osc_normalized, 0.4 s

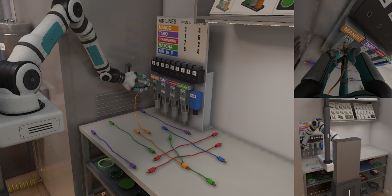R 750 236 184, 90 -21 -37, -31 -92 -24, 9, tips 0 -9 148, 18 -3 149, 12 12 146, -2 11 147, -8 0 145. Base. Camera -84 -932 594, 55 77 -32, 81 -58 0

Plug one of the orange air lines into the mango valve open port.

[0.046, 0.002, -0.001, 0.006, -0.049, 0.017, 1.00, 0.000, -0.064, 0.029, 0.000, 0.000, 0.000, 0.008, 0.000, -0.007, 0.000, 0.000, 0.000, 0.000, 0.000, 0.000, 0.000, 0.000, 0.000]
